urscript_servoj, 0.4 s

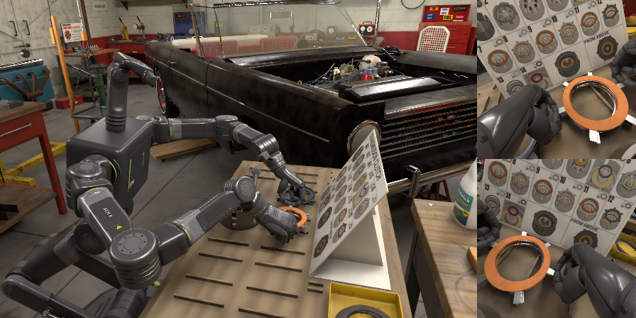R joints 89 49 -74 105 -125 68 -103, 608 -165 29, 6 33 -94, 98 -20 0, 0, tips 16 42 106, 19 52 107, 7 44 68, -10 41 61, -21 40 55. L joints 97 25 -84 85 66 -56 61, 637 -7 29, -6 -33 -94, -98 19 0, 0, tips 17 -42 106, 19 -50 107, 7 -43 69, -10 -41 61, -21 -41 55. Torso joints 150. Base. Camera 589 -1014 642, -11 91 -40, 99 11 -3
servoj([1.5615, 0.8474, -1.2944, 1.8316, -2.1862, 1.1795, -1.8054]) # right
rq_move(255) # right
set_thumb([0.016, 0.042, 0.106]) # right
set_index([0.019, 0.052, 0.107]) # right
set_middle([0.007, 0.044, 0.068]) # right
set_ring([-0.010, 0.041, 0.061]) # right
set_little([-0.021, 0.040, 0.055]) # right
servoj([1.7002, 0.4310, -1.4646, 1.4774, 1.1470, -0.9826, 1.0572]) # left
rq_move(255) # left
set_thumb([0.017, -0.042, 0.106]) # left
set_index([0.019, -0.050, 0.107]) # left
set_middle([0.007, -0.043, 0.069]) # left
set_ring([-0.010, -0.041, 0.061]) # left
set_little([-0.021, -0.041, 0.055]) # left
set_torso([0.150])
set_base([0.000, 0.000, 0.0000])

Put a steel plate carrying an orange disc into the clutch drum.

servoj([1.5745, 0.8419, -1.2896, 1.8340, -2.1750, 1.1911, -1.8082]) # right
set_thumb([0.018, 0.042, 0.105]) # right
set_middle([0.006, 0.044, 0.069]) # right
set_ring([-0.010, 0.040, 0.061]) # right
set_little([-0.021, 0.040, 0.056]) # right
servoj([1.7097, 0.4250, -1.4595, 1.4764, 1.1550, -0.9913, 1.0546]) # left
set_thumb([0.017, -0.043, 0.105]) # left
set_index([0.020, -0.049, 0.106]) # left
set_middle([0.007, -0.043, 0.068]) # left
set_base([0.000, 0.000, 0.0001])
